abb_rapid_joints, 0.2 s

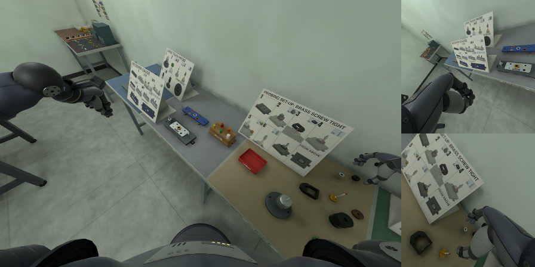R joints 30 118 -71 108 82 -14 31, 338 -610 201, 0 0 -100, 94 -35 0, 64, tips 15 8 124, 24 87 125, 6 87 125, -10 41 66, -21 39 60. L joints 98 77 -89 117 67 -73 53, 518 361 331, 1 -1 -100, -99 -17 0, 0, tips 15 -45 123, 24 -50 125, 6 -51 125, -10 -43 56, -22 -42 51. Torso joints 821. Base. Head 0 50. Camera 127 1 678, 64 0 -76, 0 -100 0
T_ROB_R: MoveAbsJ [30.2,118.1,-70.7,108.4,82.4,-14.0,30.7], vmax, fine, tool0;
T_ROB_R: g_MoveTo 63.6;
T_ROB_R: Set_thumb [15.1,8.1,124.4];
T_ROB_R: Set_index [23.9,86.8,125.5];
T_ROB_R: Set_middle [6.3,86.6,125.2];
T_ROB_R: Set_ring [-10.1,40.5,65.5];
T_ROB_R: Set_little [-21.4,39.1,59.6];
T_ROB_L: MoveAbsJ [98.4,76.7,-89.3,116.6,66.9,-73.2,52.9], vmax, fine, tool0;
T_ROB_L: g_MoveTo 0.0;
T_ROB_L: Set_thumb [14.7,-44.7,123.2];
T_ROB_L: Set_index [23.8,-50.1,125.0];
T_ROB_L: Set_middle [5.8,-50.8,124.6];
T_ROB_L: Set_ring [-9.9,-42.6,55.9];
T_ROB_L: Set_little [-21.7,-41.7,50.9];
Set_torso [820.5];
Set_base [0.0,0.0,0.0];
Set_head [0.0,49.9];

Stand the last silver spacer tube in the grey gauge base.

T_ROB_R: MoveAbsJ [31.7,111.2,-69.2,96.2,100.9,-17.4,9.2], vmax, fine, tool0;
T_ROB_R: g_MoveTo 58.5;
T_ROB_R: Set_thumb [15.2,12.1,124.4];
T_ROB_R: Set_index [24.1,84.3,125.5];
T_ROB_R: Set_middle [6.3,84.6,125.2];
T_ROB_R: Set_ring [-10.1,39.5,65.5];
T_ROB_R: Set_little [-21.1,39.2,59.3];
T_ROB_L: MoveAbsJ [98.5,76.7,-89.2,116.8,66.9,-73.3,53.0], vmax, fine, tool0;
T_ROB_L: Set_thumb [16.7,-58.7,117.5];
T_ROB_L: Set_index [21.4,-42.3,121.6];
T_ROB_L: Set_middle [5.4,-44.4,121.4];
T_ROB_L: Set_ring [-10.0,-42.8,55.6];
T_ROB_L: Set_little [-21.4,-41.7,50.9];
Set_base [0.2,0.0,0.0];
